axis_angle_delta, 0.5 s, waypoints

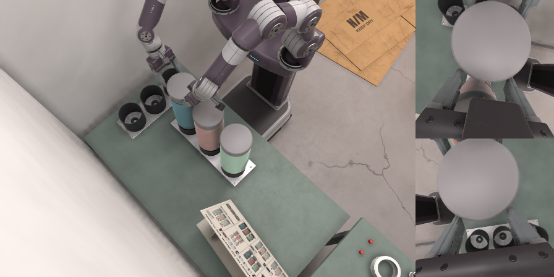R 437 -115 386, 0 41 -91, 100 -1 0, 73. L 438 15 389, 0 -41 -91, -100 0 0, 72. Base. Camera 796 519 1574, -22 -27 -94, -71 70 -4

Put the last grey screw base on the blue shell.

right position: -0.2 0.4 -0.4; rotation: 0.90 0.34 0.26 0.7; gripper: 7.3
left position: 0.0 -0.5 -0.4; rotation: -0.84 -0.13 0.53 0.7; gripper: 7.2
base: 0.0 0.0 0.0
